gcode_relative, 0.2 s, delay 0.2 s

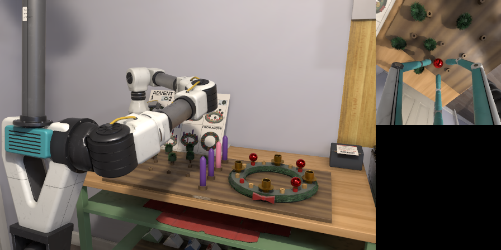R 585 39 932, 0 0 -100, -98 -22 0, 46, tips 0 -29 199, 25 14 199, -26 15 199. Base. Camera -540 -656 1371, 89 38 -25, 39 -92 -1

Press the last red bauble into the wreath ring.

G91 G1 X0.2 Y0.2 Z-9.4
